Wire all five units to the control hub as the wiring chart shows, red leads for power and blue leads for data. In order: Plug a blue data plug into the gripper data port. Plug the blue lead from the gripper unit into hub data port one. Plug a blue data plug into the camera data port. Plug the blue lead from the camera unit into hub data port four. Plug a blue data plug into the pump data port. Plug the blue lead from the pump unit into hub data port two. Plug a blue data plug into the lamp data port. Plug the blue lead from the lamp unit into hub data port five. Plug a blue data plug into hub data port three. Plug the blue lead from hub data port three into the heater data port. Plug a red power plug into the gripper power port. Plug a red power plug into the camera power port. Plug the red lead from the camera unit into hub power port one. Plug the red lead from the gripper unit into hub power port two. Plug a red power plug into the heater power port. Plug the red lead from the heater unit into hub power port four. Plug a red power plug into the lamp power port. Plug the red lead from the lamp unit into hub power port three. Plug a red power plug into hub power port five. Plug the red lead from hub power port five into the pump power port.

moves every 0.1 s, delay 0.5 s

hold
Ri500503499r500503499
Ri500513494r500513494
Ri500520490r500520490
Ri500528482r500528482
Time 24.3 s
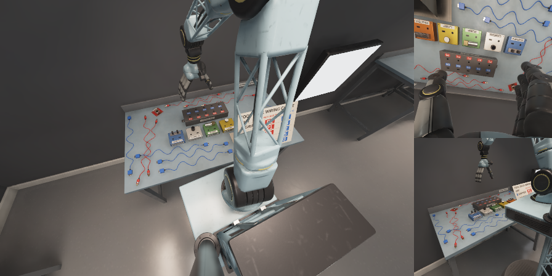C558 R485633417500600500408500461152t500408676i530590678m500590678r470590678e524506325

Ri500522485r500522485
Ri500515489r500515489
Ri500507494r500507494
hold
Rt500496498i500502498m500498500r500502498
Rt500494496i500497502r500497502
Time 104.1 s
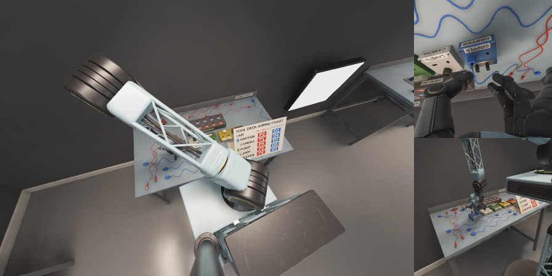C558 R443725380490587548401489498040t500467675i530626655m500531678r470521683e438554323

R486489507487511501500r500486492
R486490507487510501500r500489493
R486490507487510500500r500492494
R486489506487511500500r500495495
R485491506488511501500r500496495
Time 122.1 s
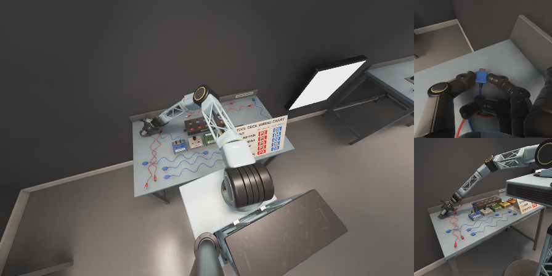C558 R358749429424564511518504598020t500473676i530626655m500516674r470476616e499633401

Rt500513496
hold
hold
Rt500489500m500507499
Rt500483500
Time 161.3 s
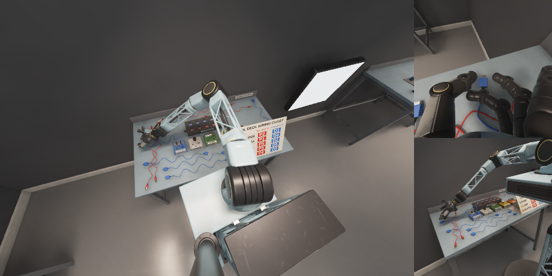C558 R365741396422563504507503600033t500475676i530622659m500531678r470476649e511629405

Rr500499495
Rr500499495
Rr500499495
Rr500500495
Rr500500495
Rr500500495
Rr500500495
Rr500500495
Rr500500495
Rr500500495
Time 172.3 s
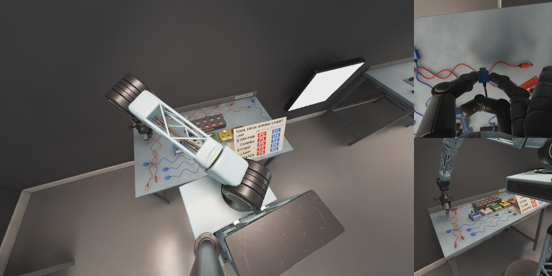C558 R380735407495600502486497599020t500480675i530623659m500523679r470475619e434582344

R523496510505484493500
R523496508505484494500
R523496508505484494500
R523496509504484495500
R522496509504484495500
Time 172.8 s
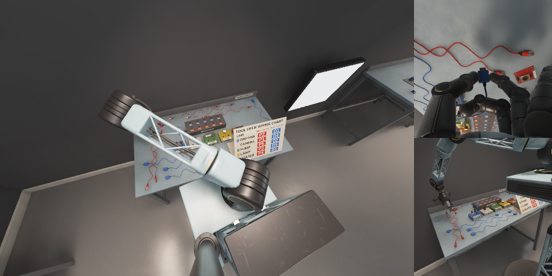C558 R386732410519598506474499597020t500480675i530623659m500523679r470475619e427589336

R523496509505485494500
R523495508505485494500
R522495508505484495500
R523495510505484495500
R524496509505484494500
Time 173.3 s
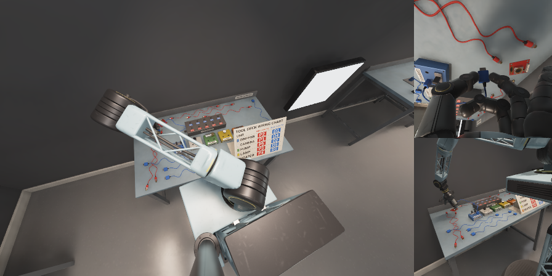C558 R398730415526594521447496585020t500480675i530623658m500523679r470475619e426584331

R523496509505485494500
R523496509505485495500
R524496509504484496500
R525496510504484497500
R527498510504484500500
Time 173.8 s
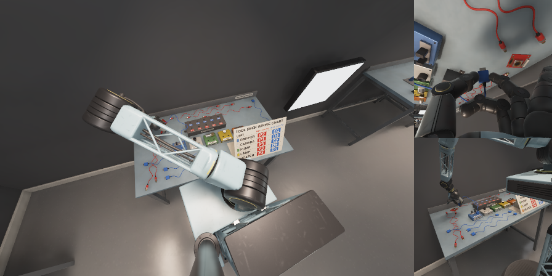C558 R410728421526590536425496566020t500480675i530623658m500523679r470475619e425579326

R529500510504484502500
R531500511503484503500
R532500512502484504500
R532500512502484504500e509498520
R532501512503484504500
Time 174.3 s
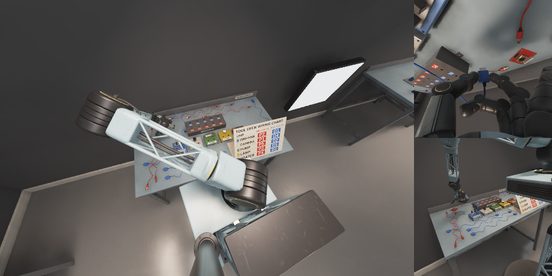C558 R424725427520584551407499538020t500480675i530623658m500523679r470475619e425577321

R531500512503483504500
R532500513502483504500
R533501514502484505500
R532503513502485505500
R529509511501489503500
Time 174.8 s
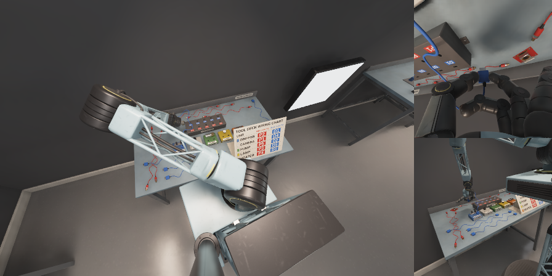C558 R439725433499582558401493508020t500480675i530623658m500523679r470475619e427575326

R525514510501493502500
R520516508
R514514506
R507508503
hold
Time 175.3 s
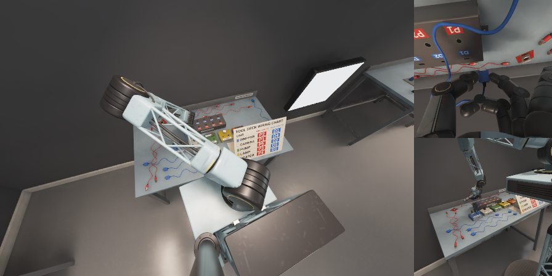C558 R454726438478578558403486481020t500480675i530623658m500523679r470475619e433579342

hold
hold
hold
hold
R499501500
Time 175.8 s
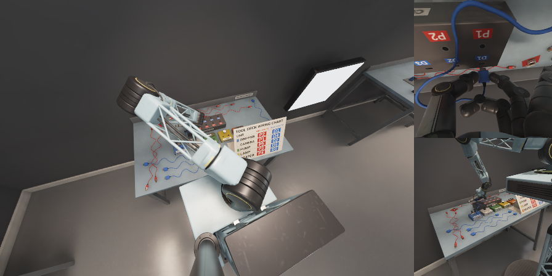C558 R464732442470577556405484472020t500480675i530623658m500523679r470475619e437587352

R499503500502500500500
R499505499503501500500
R499506499504501500500
R499505499503501500500
R499504500503501500500
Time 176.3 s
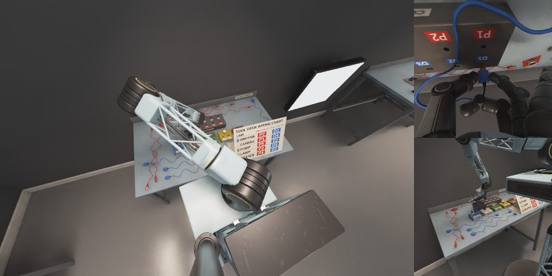C558 R465732443471577557405484472020t500480675i530623658m500523679r470475619e437587352

R500502500
hold
hold
R500500500
hold
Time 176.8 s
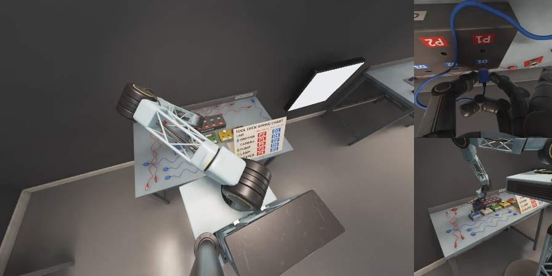C558 R464735442471574561405485473020t500480675i530623658m500523679r470475619e434592350

hold
hold
R500501500502500501500
R500502499503500501500
R500502499503500501500
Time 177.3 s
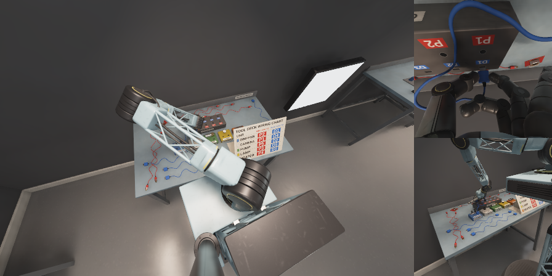C558 R464735442472573562405486473020t500480675i530623658m500523679r470475619e432594349

R500501500
hold
R500502500
hold
R500502500
hold
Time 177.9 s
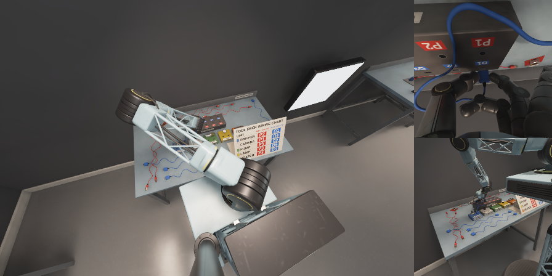C558 R464736442471571564405486473020t500480675i530623658m500523679r470475619e431597348

R500500500
hold
hold
hold
hold
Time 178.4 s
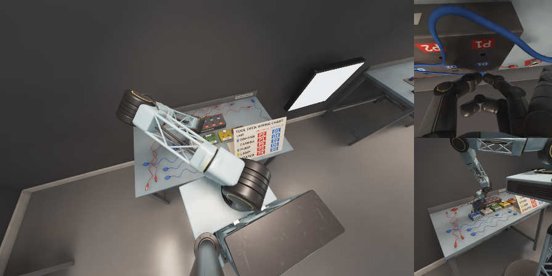C558 R464737442471571564405486473000t500487672i530623658m500509674r470475619e431598348

R500491501t500493503i500502498m500508503r500503511
R500482502t500446508i500500499m500503502r500550557
R499475503499501500500t500431504i500501498m500518504r500627552
R499473504498503500500t500443500r500645519
R498480505495506501500t500473495
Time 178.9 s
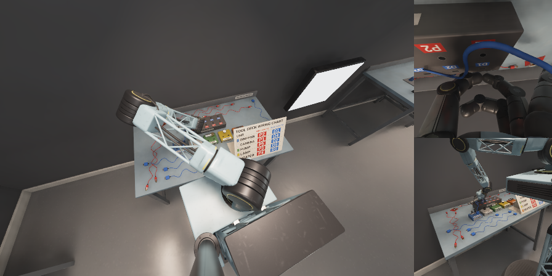C558 R464737442471571564405486473000t500488672i530623658m500509674r470475619e431598348

R498489506492510502500t500495496r500547475
R498495507490512502500t500505498
R499496506490512502500t500509499
R498496506490512502500t500511499
R499497506489512502500t500512499
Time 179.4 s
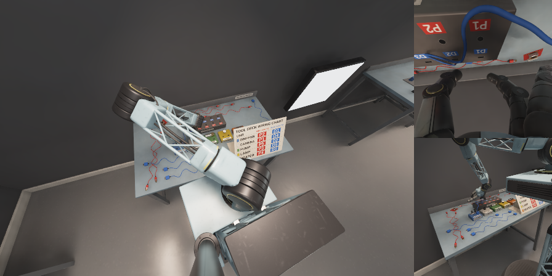C558 R463727444472572564404485474067t500432680i530619662m500522678r470578682e433588347

R499497506489512502500t500512500
R499496506490512502500t500513500
R498496506490512502500t500513500
R498496506489511502500t500512500e550478529
R499497507490510502500t500512500
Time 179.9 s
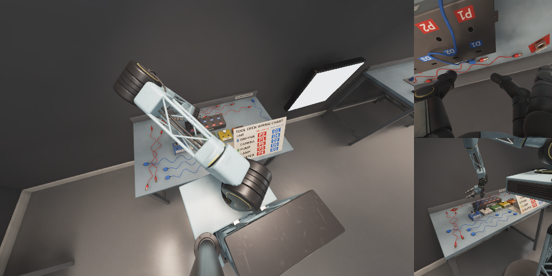C558 R462724446481580557402479497072t500432676i530619662m500527678r470624657e444572352

R499497506492509501500t500512500
R499497505492509501500t500512500
R499496505492509502500t500512500e557495530
R500497506492509503500m500499500
R498498505491510503500t500505498i500504497m500491497r500497502
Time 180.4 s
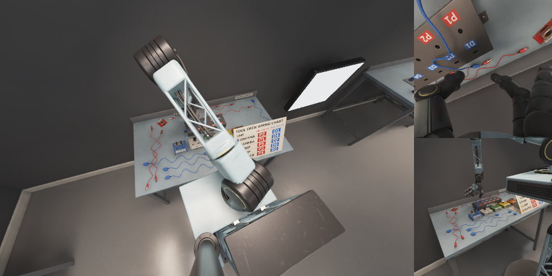C558 R462723449490589544405477523055t500449676i530619662m500527678r470624657e464559364

R498498506490511502500t500501500i500506495m500501500r500501500e540508521
R499498506490512502500t500503500m500502500
R498498506490512503500t500503500i500502498m500499500r500501500
R498497506490512503500t500499500i500501499m500502500r500501500
R499498507490512503500t500502500
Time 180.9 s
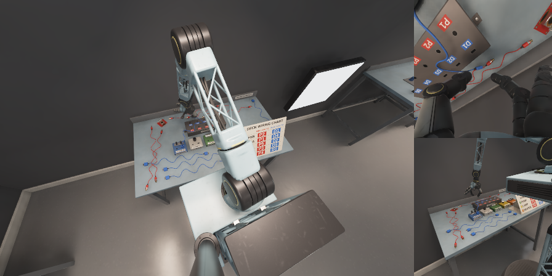C558 R461721452494594533412480542039t500465676i530619662m500527678r470624657e489555378

R499498507490512503500t500502500i500503498m500503501
R498497507490512502500
R498498506490511502500i500501499
R499498506491511502500i500501499
R500499505492509502500
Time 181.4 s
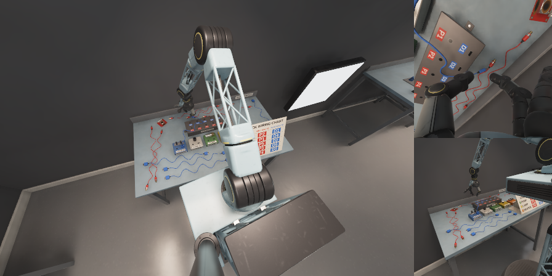C558 R460720455496598519423485561034t500468676i530623658m500525677r470625657e506560387

R500499504494507502500
R499499502497504501500
hold
hold
hold
